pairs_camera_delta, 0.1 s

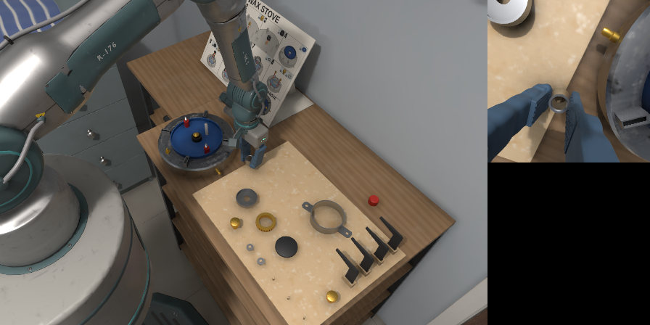R 9 -16 1117, 0 62 78, -69 -57 45, 25. Camera 893, -1 -62 -78

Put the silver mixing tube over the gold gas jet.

position x=+0 y=-5 z=-5 rotation rx=+0.1 ry=+0.0 rz=+0.0 grip=-5
